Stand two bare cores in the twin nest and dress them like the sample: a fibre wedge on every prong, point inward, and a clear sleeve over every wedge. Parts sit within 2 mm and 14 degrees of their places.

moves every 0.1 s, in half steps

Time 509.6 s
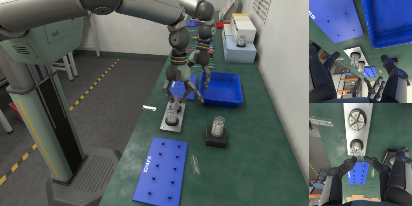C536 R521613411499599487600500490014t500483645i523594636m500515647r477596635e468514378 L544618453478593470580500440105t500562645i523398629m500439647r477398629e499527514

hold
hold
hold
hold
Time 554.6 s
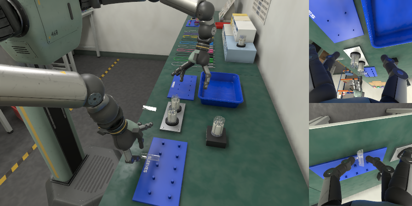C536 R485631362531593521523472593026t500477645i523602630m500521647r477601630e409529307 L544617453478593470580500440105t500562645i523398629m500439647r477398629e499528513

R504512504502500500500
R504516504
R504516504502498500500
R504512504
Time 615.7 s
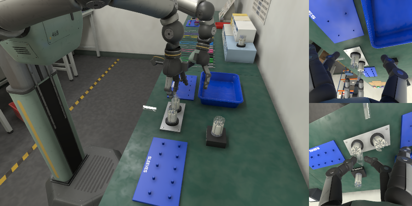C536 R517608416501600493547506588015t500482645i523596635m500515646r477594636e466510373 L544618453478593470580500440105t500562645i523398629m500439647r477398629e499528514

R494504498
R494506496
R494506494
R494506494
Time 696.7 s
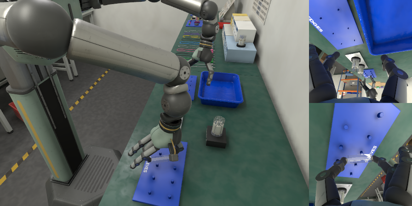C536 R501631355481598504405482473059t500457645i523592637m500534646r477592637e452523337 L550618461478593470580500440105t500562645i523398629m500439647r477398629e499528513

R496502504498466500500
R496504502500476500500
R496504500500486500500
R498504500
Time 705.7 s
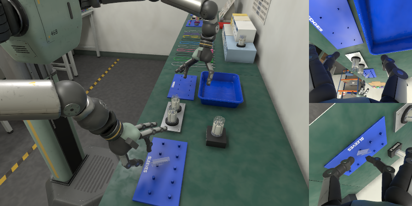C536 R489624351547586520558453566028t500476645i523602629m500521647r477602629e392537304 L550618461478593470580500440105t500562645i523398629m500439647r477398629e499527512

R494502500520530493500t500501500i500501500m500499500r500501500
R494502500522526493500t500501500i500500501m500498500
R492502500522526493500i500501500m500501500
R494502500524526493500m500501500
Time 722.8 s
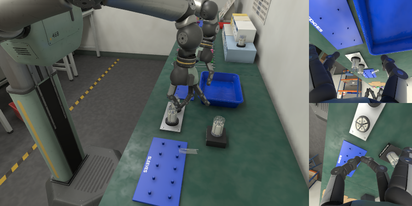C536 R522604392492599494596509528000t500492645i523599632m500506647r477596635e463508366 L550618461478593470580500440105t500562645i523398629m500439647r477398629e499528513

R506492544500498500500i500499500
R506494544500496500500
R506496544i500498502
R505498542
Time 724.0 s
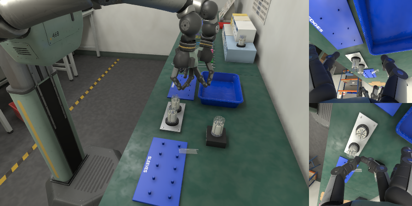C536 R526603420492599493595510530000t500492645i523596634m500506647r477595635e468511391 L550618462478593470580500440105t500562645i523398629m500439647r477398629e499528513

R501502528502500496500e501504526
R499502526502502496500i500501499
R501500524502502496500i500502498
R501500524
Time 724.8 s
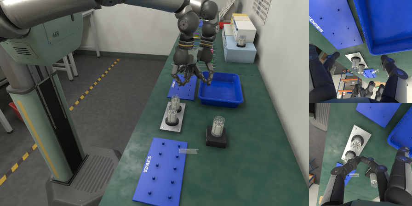C536 R528605430495600495595506530000t500492645i523594636m500506647r477595635e468513398 L550618462478593470580500440105t500562645i523398629m500439647r477398629e499528513

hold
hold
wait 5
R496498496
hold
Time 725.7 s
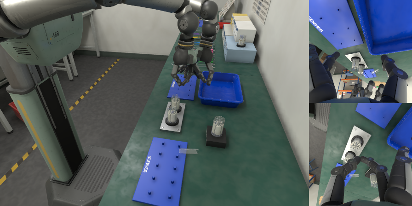C536 R528605431495600495595506530000t500492645i523594636m500506647r477595635e468513399 L550618462478593470580500440105t500562645i523398629m500439647r477398629e499528513

hold
hold
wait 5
R494498490502494500500t500500499m500499499r500504497
R491498480502484502500t500485501m500514501
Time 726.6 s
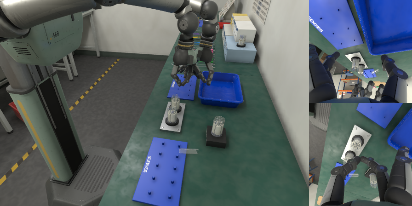C536 R528605429495600495594506533000t500491645i523594636m500507647r477597634e468512397 L550618462478593470580500440105t500562645i523398629m500439647r477398629e499528513

R489496472502474502500t500473501m500532501
R487496468504468502500t500466500i500510492m500538500r500504496
R489496466506464504500t500470499r500504496
R491496464504464504500
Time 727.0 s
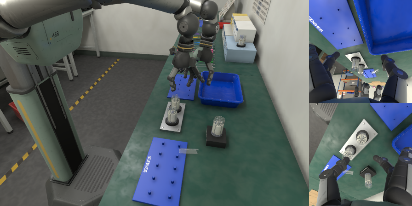C536 R526605423494600497583507555065t500459646i523600632m500543647r477598633e468509390 L550618461478593470580500440105t500562645i523398629m500439647r477398629e499528513

R493498466504466502500i500504496r500502498
R493498466504464502500
R491498468504464502500i500502498
R491498468506464504500r500502498e496486486
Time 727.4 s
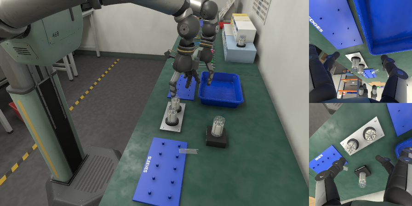C536 R525605416493600498565506576076t500452645i523600632m500546647r477597634e466507384 L550618462478593470580500440105t500562645i523398629m500439647r477398629e499528513

R493500470506464504500i500502498
R495500470504464502500i500504496
R495500472504464502500
R497498468506464502500i500504496e501508482
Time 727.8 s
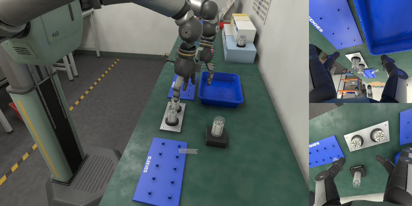C536 R525605410491600499541504591076t500452645i523600632m500546647r477595635e465503381 L550618462478593470580500440105t500562645i523398629m500439647r477398629e499528513

R495500468506464502500e503516478
R493502468504466502500r500505496e501516480
R495502470504466502500
R497502470506464502500r500504497e501514484
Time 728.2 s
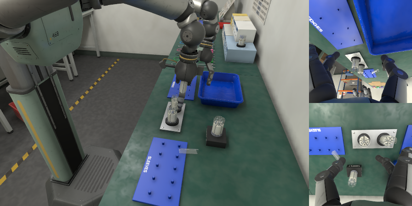C536 R524605404489599501515501599076t500452645i523599632m500546647r477599633e465505375 L550618461478593470580500440105t500562645i523398629m500439647r477398629e499528513

R497502470506464500500r500504496
R497504468506466500500r500503497e501512486
R497502468506464502500r500503497
R497504470506464502500e502512492
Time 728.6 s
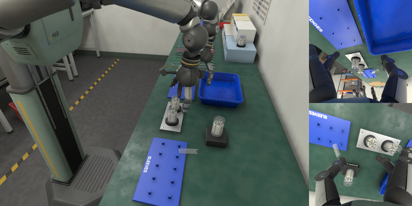C536 R524606398488599503488496599076t500452645i523599632m500546647r477602630e464506371 L550618461478593470580500440105t500562645i523398629m500439647r477398629e499528513

R499502472506464500500
R497504472506464500500e504516492
R497502474506464502500
R499504474506466502500e504514500
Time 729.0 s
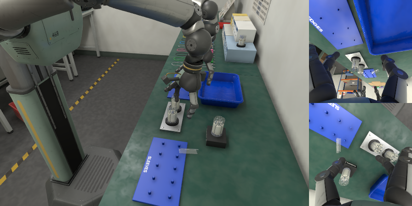C536 R525607392486599504461491592076t500452645i523599632m500546647r477602629e464508368 L550618461478593470580500440105t500562645i523398629m500439647r477398629e499528513

R501504474506466500500e504518498
R501508474506464500500
R501510472506464500500e506522500
R501512472506464498500
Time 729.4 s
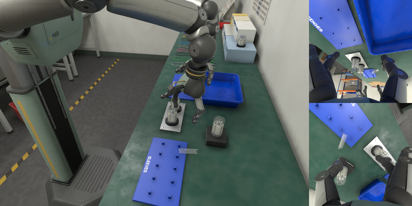C536 R525609386485599505438487578076t500452645i523599632m500546647r477602629e464510366 L550617461478593470580500440105t500562645i523398629m500439647r477398629e499528513

R499514472506464500500
R501512472508464500500e506524502
R501512474508466498500
R497516472506466500500e506528500
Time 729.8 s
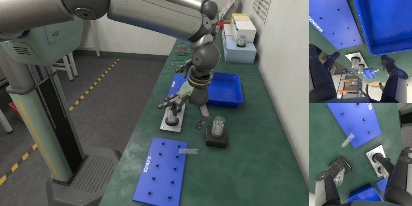C536 R526613380484599506420484557076t500452645i523599632m500546647r477602629e465514365 L550618461478593470580500440105t500562645i523398629m500439647r477398629e499528513

R497514474506466500500
R499514474508466500500
R501516474508464500500e508528510
R501518478508466498500
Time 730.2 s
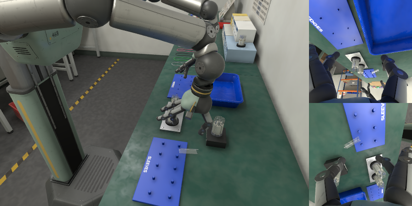C536 R527616375483598507408481533076t500452645i523599632m500546647r477602629e466518365 L550618461478593470580500440105t500562645i523398629m500439647r477398629e499528513

R499524480508466498500e508536512
R497524482506466498500
R497526482506466498500e509536516
R499524482508468498500
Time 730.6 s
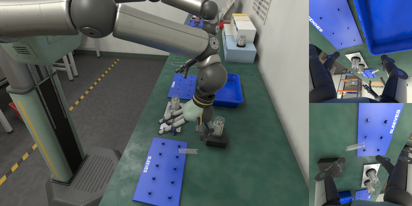C536 R527622371482598508402481510076t500452645i523599632m500546647r477602629e467523365 L550618461478593470580500440105t500562645i523398629m500439647r477398629e499528513

R500524488506476500500
R498524492504484500500
R498522498502490498500
R496520500500494498500
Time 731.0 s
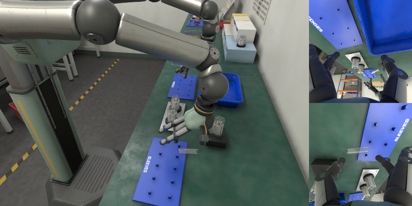C536 R528628369481598509402481495076t500452645i523599632m500546647r477602629e468528368 L550618461478593470580500440105t500562645i523398629m500439647r477398629e499528513

R494516500500494500500
R494510500e504526514
R494504502
hold
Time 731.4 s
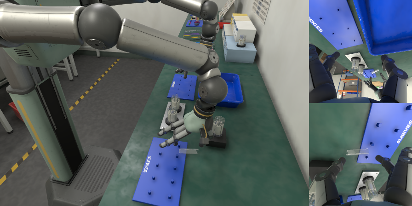C536 R528630370481598508402481493076t500452645i523599632m500546647r477602629e468531368 L550618461478593470580500440105t500562645i523398629m500439647r477398629e499529513

hold
hold
hold
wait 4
R494498502
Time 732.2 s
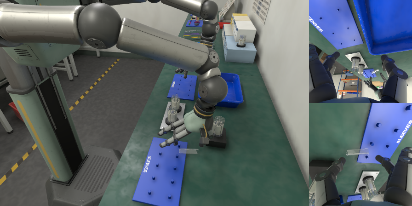C536 R527630369481598508402481493076t500452645i523599632m500546647r477602629e468531368 L550618461478593470580500440105t500562645i523398629m500439647r477398629e499529513

hold
hold
hold
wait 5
R498506496500498500500
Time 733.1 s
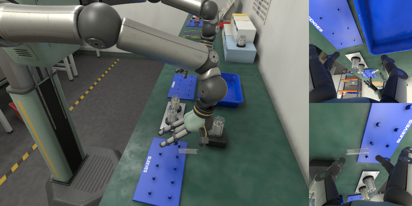C536 R527630370481598508402481493076t500452645i523599632m500546647r477602629e468531368 L550618461478593470580500440105t500562645i523398629m500439647r477398629e499529513

R500512494500496502500
R500516496e507542536
R500514500
R496516500e503536522
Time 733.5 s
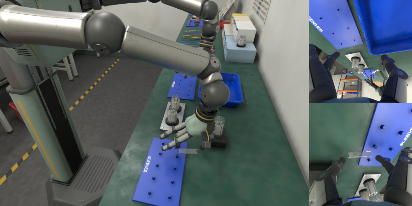C536 R529634369479598508402480491076t500452645i523599632m500546647r477602629e469536373 L550618461478593470580500440105t500562645i523398629m500439647r477398629e499528513

R494514500
R492512500
R490510500
R490510502
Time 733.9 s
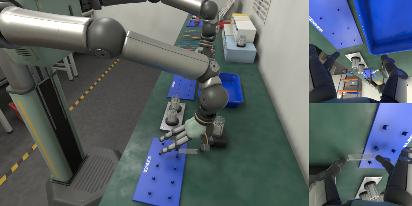C536 R528637369479598508402480491076t500452645i523599632m500546647r477602629e469540374 L550618461478593470580500440105t500562645i523398629m500439647r477398629e499528513

R490508502
R492506500
hold
hold
hold
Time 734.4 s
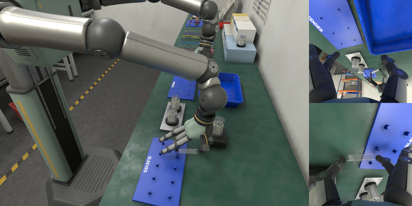C536 R528637369481598508402481491075t500453645i523599632m500546647r477602629e469540374 L550618461478593470580500440105t500562645i523398629m500439647r477398629e499528513

hold
R488504498500500500500t500498500
R488502498500500496500t500497500
R488502498502500496500
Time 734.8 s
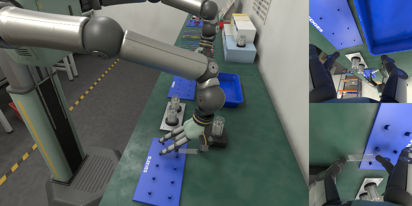C536 R528637369483598508402484491075t500453645i523599632m500546647r477602629e468538370 L550618462478593470580500440105t500562645i523398629m500439647r477398629e499528513

R488500498502500496500
R490498498500500496500
hold
Rt500501500
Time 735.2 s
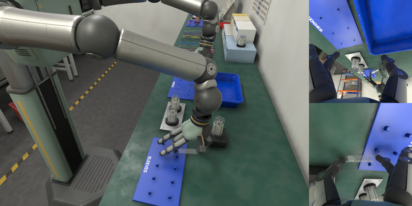C536 R527637369485599508401486491077t500451645i523599632m500546647r477602629e467536364 L550618461478593470580500440105t500562645i523398629m500439647r477398629e499528513

R496498502
hold
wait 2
Rt500503500i500503497m500497500
Rt500505500m500495500
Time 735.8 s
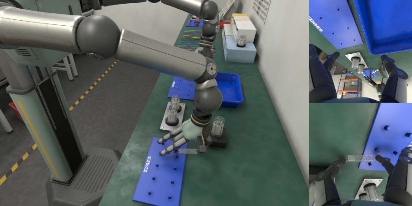C536 R527637369485599508401486491076t500452645i523599632m500546647r477602629e467536365 L550618461478593470580500440105t500562645i523398629m500439647r477398629e499528513

hold
Rm500495500
Rt500504500m500495500
Rt500505500m500495500
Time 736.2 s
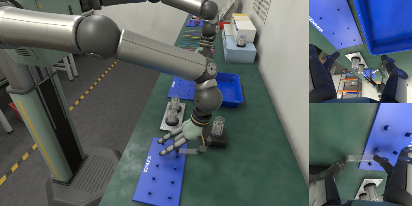C536 R527637369485599508401486491067t500456645i523599633m500541647r477602629e467536365 L550618461478593470580500440105t500562645i523398629m500439647r477398629e499528513

Rm500495500
Rt500505500m500495500
Rt500501500m500499500
Rt500504500i500503498m500494499r500498502
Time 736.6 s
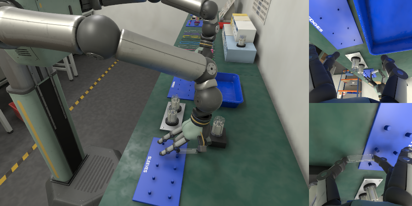C536 R527637369485599508401486491060t500459645i523598633m500537647r477602629e467536365 L550618461478593470580500440105t500562645i523398629m500439647r477398629e499528513

Ri500499500m500493499r500494505
Rt500505500i500498502m500492499
Ri500495504r500494505
Ri500494505r500494505
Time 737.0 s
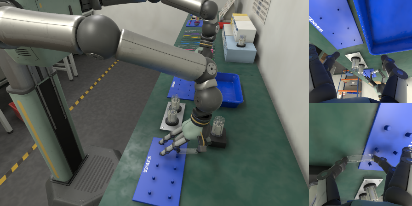C536 R527637369485599508401486491058t500460645i523597634m500536647r477597634e467536365 L550618461478593470580500440105t500562645i523398629m500439647r477398629e499528513

Ri500495504r500493505
hold
Ri500500499r500497502
Ri500501499r500497502
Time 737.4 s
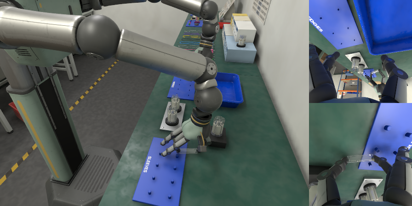C536 R527637369485599508401486491058t500460645i523592638m500536647r477590639e467536365 L550618461478593470580500440105t500562645i523398629m500439647r477398629e499528513

hold
R496496500i500496502
R496494500
R496492500
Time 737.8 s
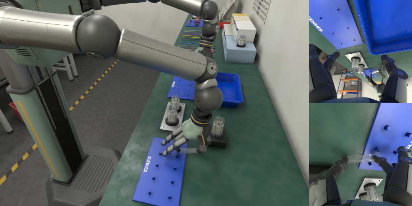C536 R528637369485599508401486491058t500460645i523591638m500536647r477588640e467536365 L550618461478593470580500440105t500562645i523398629m500439647r477398629e499528513

R494488498i500497502
R494484498
R492480500
R492480502500502500500
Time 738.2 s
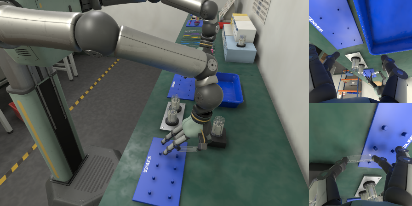C536 R527634369485599508401486491058t500460645i523587640m500536647r477588640e467534364 L550618461478593470580500440105t500562645i523398629m500439647r477398629e499528513

R492480500500506500500
R490484500496514502500
R488490500494524502500
R488492502492532502500
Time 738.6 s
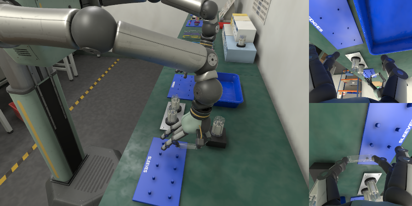C536 R526631369485599508401485502058t500460645i523587641m500536647r477588640e466531361 L550618461478593470580500440105t500562645i523398629m500439647r477398629e499528513

R488492500492534502500
R486494500492534502500
R484496501492536502500
R484496501492536502500
